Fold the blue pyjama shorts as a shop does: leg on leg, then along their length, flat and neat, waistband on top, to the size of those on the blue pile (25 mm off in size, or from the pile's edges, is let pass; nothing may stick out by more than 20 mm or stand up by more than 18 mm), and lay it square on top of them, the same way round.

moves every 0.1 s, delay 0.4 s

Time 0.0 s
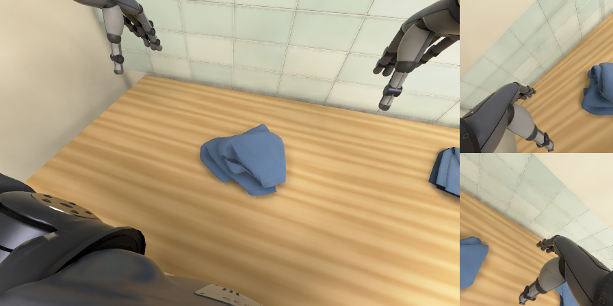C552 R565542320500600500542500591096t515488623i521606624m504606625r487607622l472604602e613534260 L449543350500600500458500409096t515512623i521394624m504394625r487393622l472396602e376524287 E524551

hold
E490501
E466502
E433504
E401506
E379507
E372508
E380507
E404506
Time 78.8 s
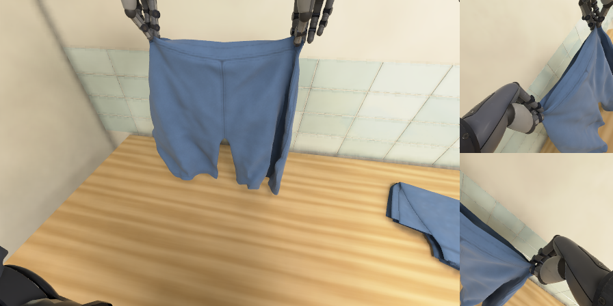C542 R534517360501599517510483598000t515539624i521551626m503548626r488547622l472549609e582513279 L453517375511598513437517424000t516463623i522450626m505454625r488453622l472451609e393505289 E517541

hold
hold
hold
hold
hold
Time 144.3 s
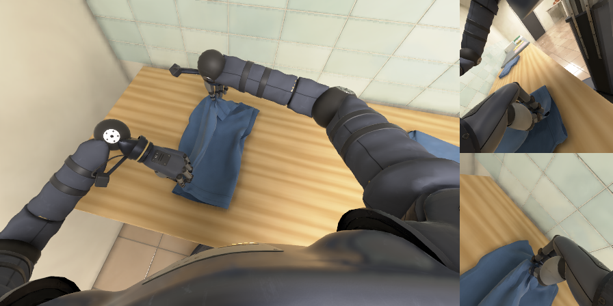C561 R482622379500600500499500600000t516536624i522549625m503546625r488547622l472549609e557577322 L462629297519598495406520527000t512461624i522451625m505448627r487452622l472451609e387603247 E489560

R491518502e490500500 L492512502498500494500
R492519502e490495502 L493512502499500494500
R492519502e490495501 L494512501499500494500
R494517502e490498500 L495511501498500495500
R495513501e491501499 L496508501498500496500
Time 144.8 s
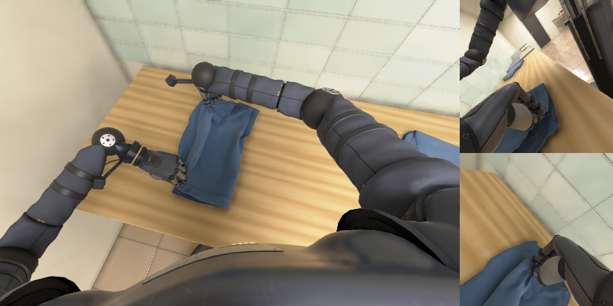C561 R476631381500600499498501600000t516536624i522549625m503546625r488547622l472549609e550578322 L457636298530595492409531526000t512461624i522451625m505448627r487452622l472451609e387605243 E489560

R497508501 L498505501499500497500
R499504500 L500503500
hold
hold
hold
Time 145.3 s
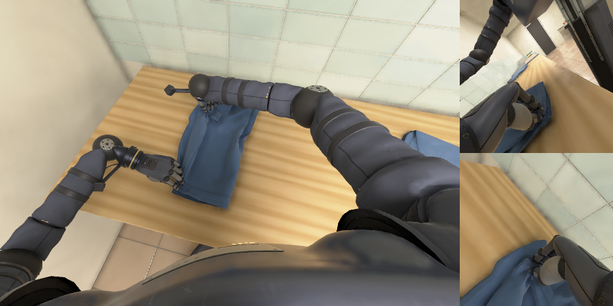C561 R472641382500600499498501600000t516536624i522549625m503546625r488547622l472549609e544577322 L454642299540591489412541525000t512461624i522451625m505448627r487452622l472451609e388606241 E489560

hold
Rt504536482
Rt503530486i497483492m502494496r499503500l499503501 L499500500501500502500t507468484i497517491m500511493r500498500l500498500
Rt501511495i499501498m501508499r498512501l498511502 L498500501501501505500t505486493i498503497m499501496r500492500l499491501
R500500500501500501500t499489500i500517501m500520501r499520501l499523501 L498501501501501506500t503505500i500488501m499488500r499481502l499484501
Rt499482501i500525501m501522501r500524500l501524499 L499501501501500505500t503512500i499485500m499488499r500487500l501484500
Rt500478501i499522499m502518499 L499500501501500503500t504514502i500485500m500489499r501491499l501489499
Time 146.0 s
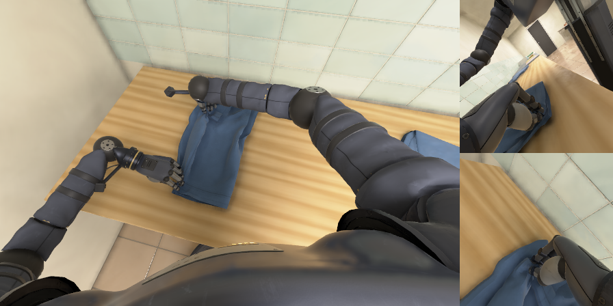C561 R472642382500600499498501600000t516536624i522549625m503546625r488547622l472549609e544577322 L454642299541591489413542525000t512461624i522451625m505448627r487453622l472451609e389607241 E489560

Rt500488501i499512499m501513500r501509499 Lt501510501i499491500m500495499r501496498l501495499
Rt500497500m500507500 Lt500503501i500497500m500499500
Rm500503501 Li500501500
Ri500499500 L501500499500500501500t500499500m500501500
R500499500 L500500500501500503500
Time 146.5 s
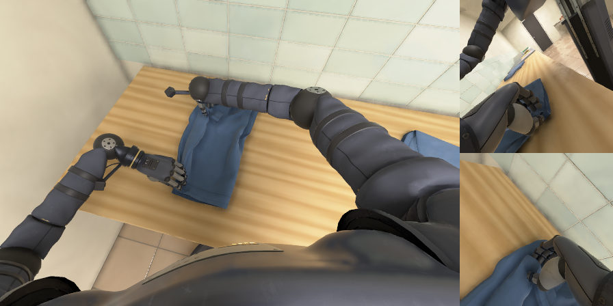C561 R472642382500600500498500600032t515522624i522571626m504568625r487572622l472574610e544577322 L453643300533594490410534526018t515469624i521437625m504435626r487437622l472434610e388606242 E489560

R500497500 L498501500502500506500
R500494500 L496501501503500509500
R500492500 L495501501503500512500
R501489499 L493501502503499512500
R502486498499499499500 L491500503503500511500
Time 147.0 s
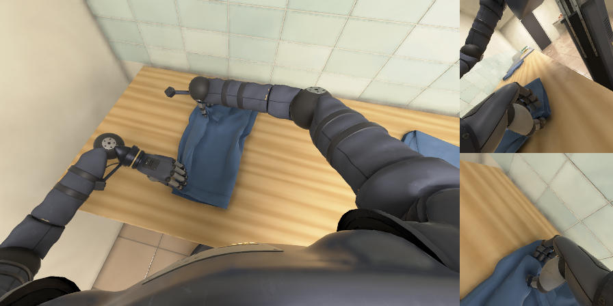C561 R472642382500600500498500600041t515519624i521575625m504574625r487574622l472576609e544577322 L453643300532594491409533526023t515472625i521435625m504434625r488434621l472432609e387605242 E489560

R505482494 L488500504503500510500
R508480491500498500500 L485500505503500508500
R511482491500497500500 L485500505502499506500
R512484492500497500500 L488499505501498505500
R513486492500497500500 L489496506501496503500
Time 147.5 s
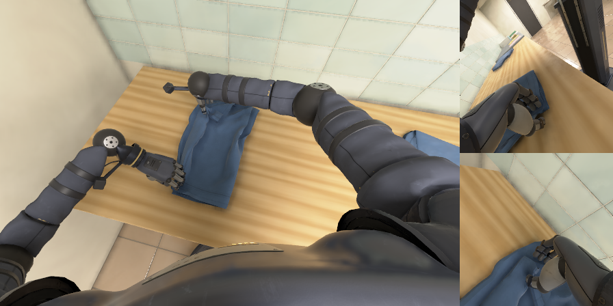C561 R472637382500600500498500600040t515519624i521574625m504574625r487575622l472576609e546575323 L449644301511599497405512528022t515472624i521435625m504434625r488434621l472432609e385602244 E489560

R515487492499497500500 L490494506500495501500
R516488492499497500500 L491492506500494500500
R517489492500496500500 L492489507500494500500
R520491491500496500500 L493486507500494500500
R520493491500497500500 L494486507500495500500
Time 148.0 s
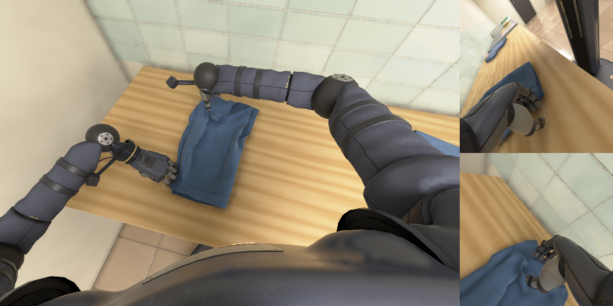C561 R478627377500600500493500600040t515519624i521574625m504574625r487575622l472576609e556571324 L441643304500600500403500524022t515472624i521435625m504434625r488434621l472432609e382600244 E489560

R517495493499498500500 L496488506500496500500
R513497495499498500500 L498491504500497500500
L499495502
R501500499
hold
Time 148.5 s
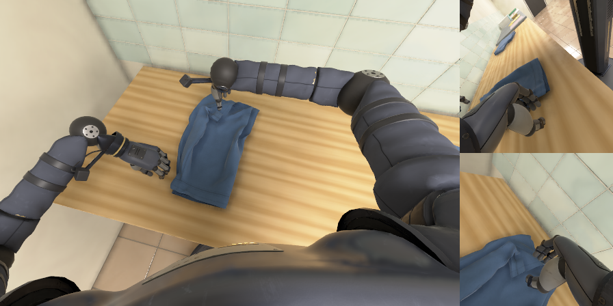C561 R488622372500600501486499599040t515519624i521574625m504574625r487575622l472576609e569568323 L437637308500600500401500514022t515472624i521435625m504434625r488434621l472432609e380597245 E489560

L500500500
R501500500t500502500i500498500m500498500r500498500l501498500 L500499501500499500500t500496500i500504500m500504500r500503500l500505500
R503500499500499500500t500506499 L499498506500496500500t500495500i500505500m500505500r500504500
R505500498500497500500t500502500 L499496512500494500500i500505500m500505500l500506500
R508500496500495500500t500506499i500498500m500498499 L498494518500490500500t500499500i500501500m500501500r500505500
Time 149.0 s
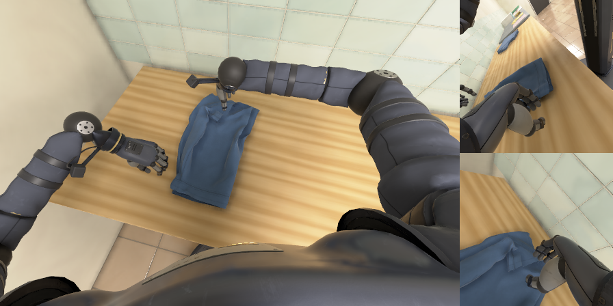C561 R492621371500600500485500599040t515519624i521574625m504574625r487575622l472576609e573567322 L436634309500600500401500511022t515472624i521435625m504434625r488434621l472432609e380596245 E489560

R510500495500494500500t500498501i500500501m499500500 L498493523500487500500t501491497i500505498m500502499
R511500495500494500500t500498500 L498493525500486500500t500498500i500502500m500502500r500502500
R510501495500493500500i500501500m500501500 L499494525501485500500t500492498i500504499m500503499r500501500
R510501495500493500500t500499500 L500494525501485500500t501485494i499508497m500505498
R510501495500494500500 L501495524500486500500t499502501i500499501m500500501
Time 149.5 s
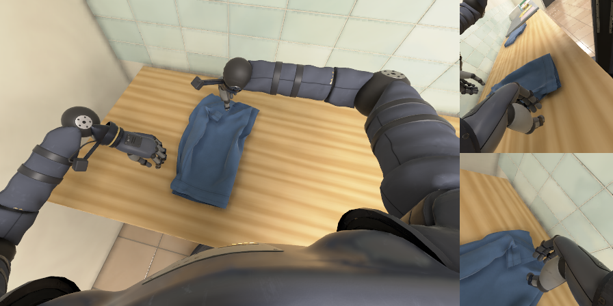C561 R494621370500600500480500598034t515523624i521572625m504572625r487573622l473575609e576567322 L435633314500600500400500501013t515467624i521440625m504439625r488438621l472439609e381596247 E489560

R510501495500494500500 L502496524500486500500t500499500i500501500m500501500
R510501495500493500500 L502496524501485500500t501493498i500505499m500502500
R510501496500493500500 L504497524501485500500t500505501i500498500m500499500
R509500496500494500500 L505498523500486500500
R509501496500494500500 L507499523500486500500
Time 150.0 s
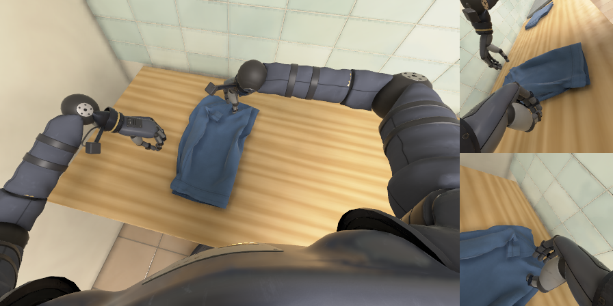C561 R500621367500600500467500594036t515521624i521572625m504573625r487573622l473575609e584566319 L435629329500600500404500471000t515458622i521444625m504443625r488441621l472439609e384597253 E489560

R509501496500493500500 L508499523501485501500i500499501
R509502495500493500500 L509500524501485501500t500501501
R509502495500493500500 L511501524500486500500
R509503495500493500500 L512501525500486500500
R509503496500493500500 L512502525501486500500
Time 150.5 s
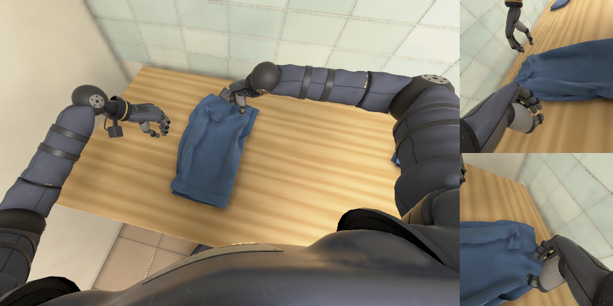C561 R505622364500600500455500590036t515521624i521572625m504573625r487573622l473575609e592565315 L438628343500600500416500445007t515464624i521442625m504442625r488441621l472439609e388598260 E489560

R508503496500493500500 L513503525501486500500
R508502496500493500500 L514503525501485500500
R508503495499493500500 L514504524501485500500
R508504496499493500500 L513505523500486501500
R508504496500492500500 L512506522500486501500
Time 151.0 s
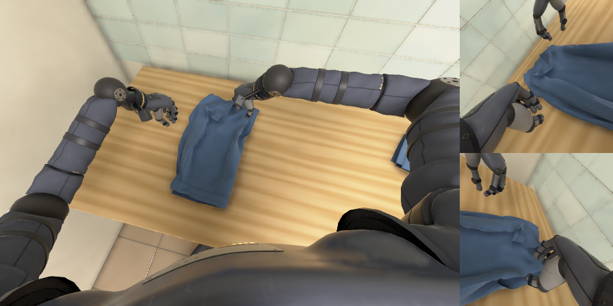C561 R510623362500600501444500583036t515521624i521572625m504573625r487573622l473575609e598563312 L444629357500600500435500424008t515464624i521442626m504442625r488441621l472439609e396599268 E489560

R508504497500493500500 L512507520501485500500
R507505497500493500500 L511507517501486500500
R507505497500493500500 L510509514501487500500
R507506497500494500500 L509516512500490500500
R507506497500494500500 L508523510500494500500
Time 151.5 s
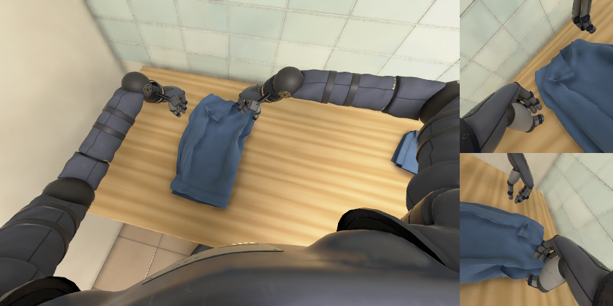C561 R514625360500600500433500575036t515521624i521572625m504573625r487573622l473575609e602562309 L451632369500600499456499410008t515464624i521442626m504442625r488441621l472439609e408599277 E489560

R506506497500495500500 L505523507501497501500
R504504498500497500500 L503519503501498500500
R501502499 L501510501
L501503500500499500500
hold
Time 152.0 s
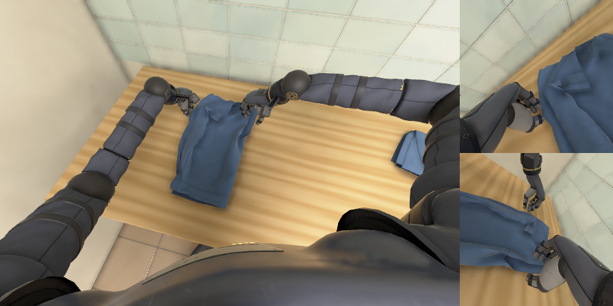C561 R518628358500600500424500565036t515521624i521572625m504573625r487573622l473575609e605562306 L457641377500600500476500403008t515464624i521442626m504442625r488441621l472439609e418601281 E489560

hold
hold
L499501500
L499502500
L500503500
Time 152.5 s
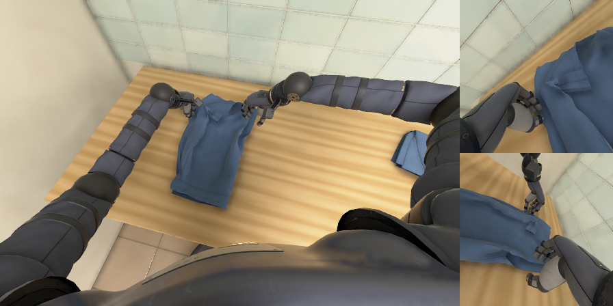C561 R519629358500600500423500563036t515521624i521572625m504573625r487573622l473575609e606562305 L457645377500600500478500402008t515464624i521442626m504442625r488441621l472439609e420602280 E489560

L500503500
L500503499
L500503499
hold
hold
R496502500 Li501499500
